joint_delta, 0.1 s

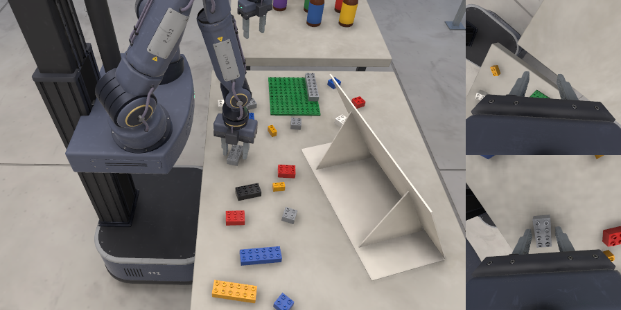R joints -37 42 -30 133 0 13 116, 313 -143 21, 0 0 -100, 97 -24 0, 47. L joints 17 15 -1 117 -27 45 -55, 367 335 122, 0 0 -100, 82 57 0, 55. Torso joints 456. Base. Camera 328 -894 851, -2 67 -75, 100 3 0

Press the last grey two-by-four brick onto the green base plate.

R504505504500502493499500 B500500500
